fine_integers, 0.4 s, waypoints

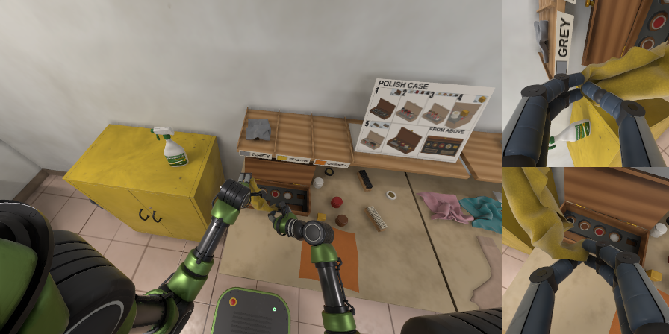R 462 -46 1053, 72 24 -65, 41 -90 13, 0, tips 0 -5 146, 12 5 148, -12 4 148. L 539 89 1128, 88 -1 -48, -48 -9 -87, 0, tips 0 5 143, 12 -10 145, -12 -9 145. Base. Camera 105 10 1811, 59 9 -80, 14 -99 0
46152,-4610,105294,-27129,-6767,-12883,0,0,-549,14641,1151,466,14751,-1151,370,14769,53942,8946,112756,-16512,15094,-9870,0,0,475,14271,1151,-964,14478,-1152,-882,14483,0,0,0

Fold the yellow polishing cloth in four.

45016,-6799,110960,-27740,-8362,-13057,0,0,586,14121,1151,-426,14357,-1151,-567,14369,54409,8767,110132,-16899,15095,-9761,0,0,332,14191,1151,-861,14449,-1151,-753,14413,0,9,1
